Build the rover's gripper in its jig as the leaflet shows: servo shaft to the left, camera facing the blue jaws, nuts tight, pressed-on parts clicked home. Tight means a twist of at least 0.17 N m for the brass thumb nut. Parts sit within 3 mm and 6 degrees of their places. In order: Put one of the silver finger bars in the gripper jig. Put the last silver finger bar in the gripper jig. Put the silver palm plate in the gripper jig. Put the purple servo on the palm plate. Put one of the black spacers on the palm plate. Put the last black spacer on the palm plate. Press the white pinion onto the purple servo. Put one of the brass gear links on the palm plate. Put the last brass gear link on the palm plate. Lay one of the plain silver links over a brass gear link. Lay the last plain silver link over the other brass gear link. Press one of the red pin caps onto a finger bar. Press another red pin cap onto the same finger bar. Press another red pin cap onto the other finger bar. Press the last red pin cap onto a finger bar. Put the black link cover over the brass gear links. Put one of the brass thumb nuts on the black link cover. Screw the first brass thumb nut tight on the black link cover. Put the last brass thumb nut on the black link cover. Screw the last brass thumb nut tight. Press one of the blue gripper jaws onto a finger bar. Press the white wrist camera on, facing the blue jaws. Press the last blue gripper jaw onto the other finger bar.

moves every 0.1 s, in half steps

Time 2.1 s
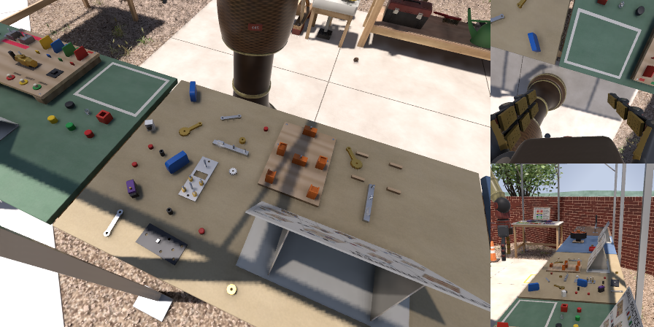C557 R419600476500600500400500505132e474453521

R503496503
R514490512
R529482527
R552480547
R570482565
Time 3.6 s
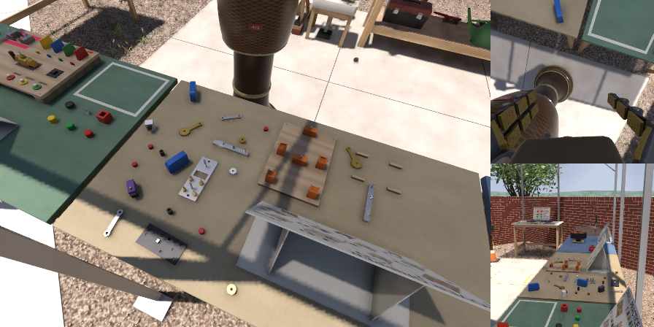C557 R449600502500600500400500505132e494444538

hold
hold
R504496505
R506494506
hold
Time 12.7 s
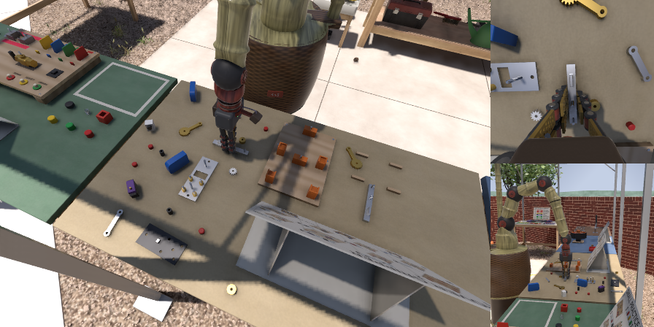C557 R494663374500600500537500593016e509496410

hold
hold
hold
hold
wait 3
R500498500
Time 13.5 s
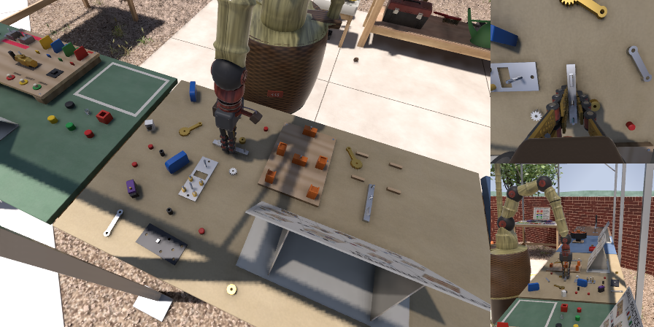C557 R494663374500600500537500593015e509496410

R498498499
hold
hold
hold
R501472502
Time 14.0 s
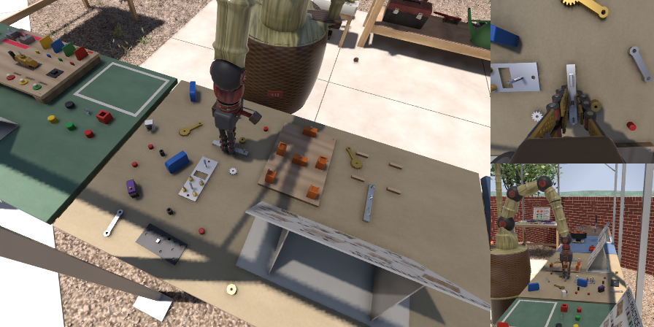C557 R494662373500600500537500593015e508496410

R502446501
R508436498500492500500
R520450496500480500500
R539462484500456500500
R558464472500434500500
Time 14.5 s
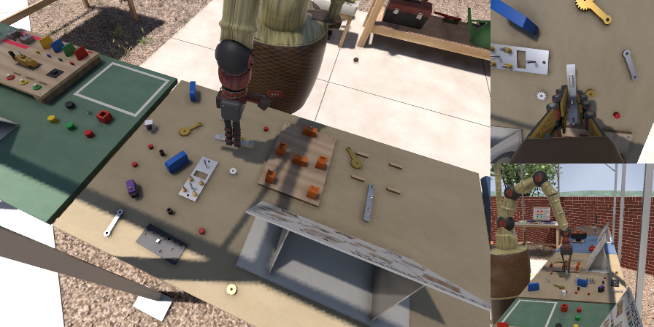C557 R499650371500600499516501599015e514488416

R575466465502414499500
R586468461500404500500
R593470457500398500500
R595474456500398500500
R592482457501402498500
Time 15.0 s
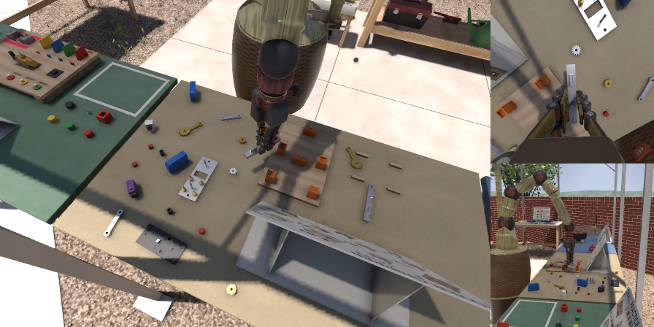C557 R521644360499600500436499577015e527485415

R583492462501410498500
R555500475499428498500
R524506490499446498500
R502512499499470498500
R496516501499488498500
